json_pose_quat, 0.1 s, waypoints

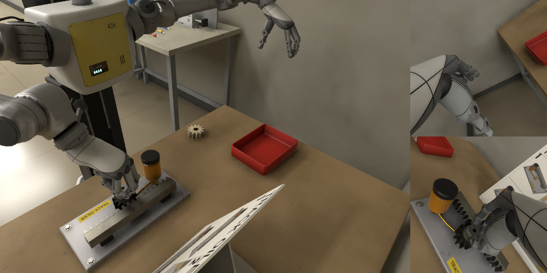R 578 -334 82, 0 -1 -100, 94 35 0, 13, tips 16 36 133, 26 70 136, 6 59 132, -11 46 60. L 607 363 212, 0 0 -100, -100 0 0, 104, tips 9 10 133, 25 -112 135, 7 -113 135, -11 -113 131. Base. Camera 967 -545 542, -47 64 -61, 80 60 1
{"right": {"position": [0.578, -0.334, 0.082], "rotation": [0.004, 0.569, 0.823, -0.002], "gripper": 0.013, "thumb": [0.016, 0.036, 0.133], "index": [0.026, 0.070, 0.136], "middle": [0.006, 0.059, 0.132], "ring": [-0.011, 0.046, 0.060]}, "left": {"position": [0.607, 0.363, 0.212], "rotation": [0.000, -0.707, 0.707, 0.001], "gripper": 0.104, "thumb": [0.009, 0.010, 0.133], "index": [0.025, -0.112, 0.135], "middle": [0.007, -0.113, 0.135], "ring": [-0.011, -0.113, 0.131]}, "base": [0.000, 0.000, 0.000]}

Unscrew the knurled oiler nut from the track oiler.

{"right": {"position": [0.577, -0.329, 0.083], "rotation": [0.000, 0.568, 0.823, 0.000], "gripper": 0.000, "thumb": [0.016, 0.036, 0.132], "middle": [0.006, 0.057, 0.132], "ring": [-0.011, 0.045, 0.061]}, "base": [0.000, 0.000, -0.001]}
